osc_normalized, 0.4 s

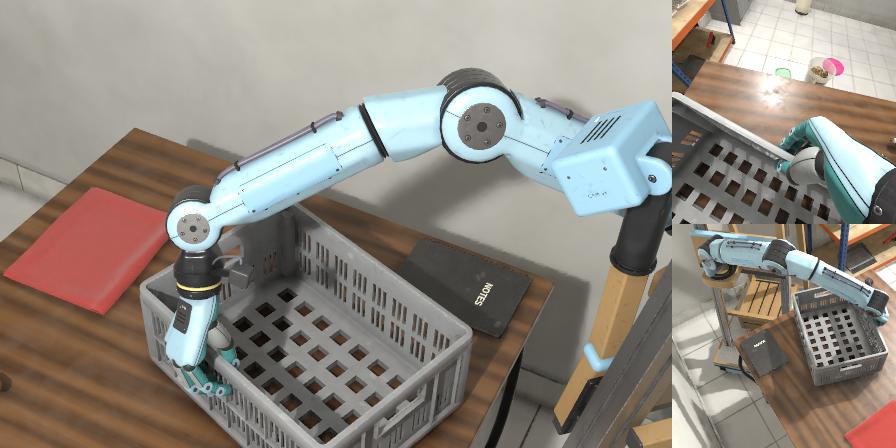R 332 643 873, -11 -46 -88, -49 79 -35, 6, tips 15 42 123, 20 63 125, 4 64 125, -13 63 121, -28 60 109. Camera -519 763 1935, 70 -22 -67, -29 -96 2

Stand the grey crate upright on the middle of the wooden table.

[0.000, 0.000, 0.186, -0.100, -0.047, 0.039, 1.00, 0.000, 0.000, 0.000, 0.000, 0.000, 0.000, 0.000, 0.000, 0.000, 0.004, -0.010, -0.006, 0.001, -0.006, 0.001]
